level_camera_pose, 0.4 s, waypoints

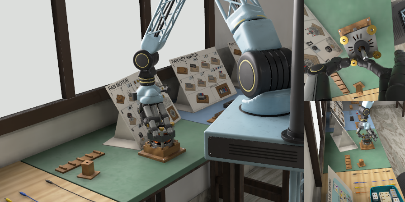R -42 606 1678, -1 100 0, 44 0 -90, 15, tips 0 -22 157, 30 116 164, 0 17 159, -30 116 164. Base. Camera 1524, -2 29 96, 100 6 0
R489651670499600500544500410015t500500500i500500500m500500500r500500500 B500500500

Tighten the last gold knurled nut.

R489651670500600500481500402000t500506498i500487509m500491496r500487509
